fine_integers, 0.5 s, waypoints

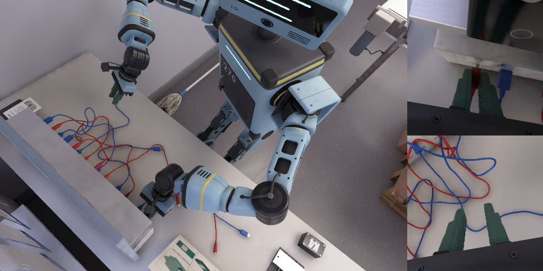R 539 -176 151, 51 1 -86, 1 -100 0, 27. L 578 287 60, 45 19 -87, 40 -92 0, 11. Base. Camera 623 494 1008, -34 -38 -86, -88 45 15
53927,-17643,15150,-30245,-129,-8382,2682,57768,28734,5996,-28868,-6018,-7486,1121,0,0,0

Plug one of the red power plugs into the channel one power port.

54043,-17586,15092,-30255,-133,-8365,2682,59409,29509,5975,-28803,-6023,-7685,0,28,-18,1
